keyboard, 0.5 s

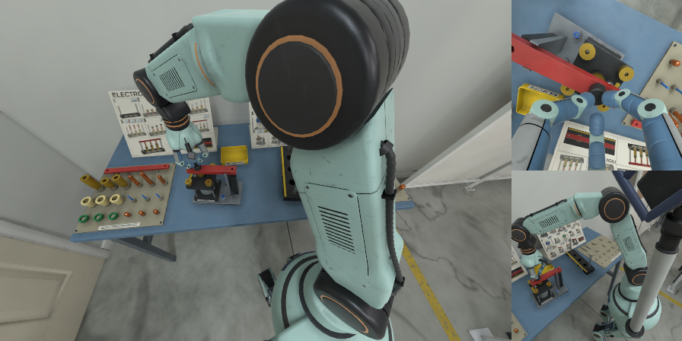R -200 438 353, 0 100 -2, -100 0 5, 16, tips 0 -11 147, 13 8 146, -18 11 146. Base. Head -24 54. Camera 1520, 0 81 58, 100 0 0

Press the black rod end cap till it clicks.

> d1 f7 w1 x9 thumb 0 5 0 index -6 -4 0 middle -1 0 1
